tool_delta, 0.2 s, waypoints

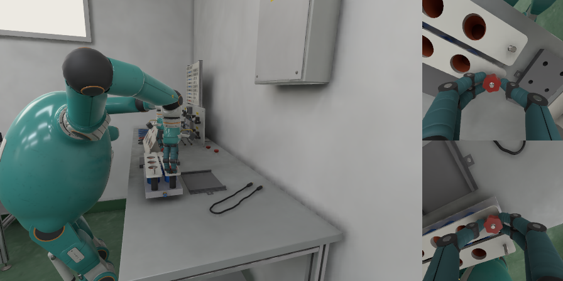R -128 269 746, 1 100 1, -6 1 -100, 22, tips 0 -21 145, 12 18 146, -12 19 146. L -209 267 990, 1 100 1, -68 0 74, 22, tips 0 20 145, 12 -19 146, -12 -19 146. Base. Camera 390, 1 22 98, 100 -2 0

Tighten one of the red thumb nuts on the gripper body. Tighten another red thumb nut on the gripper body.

R500500500499500496503t500498500i500502500m500502500 L501500499500500496503t500502500i500498500m500498500 B500500500
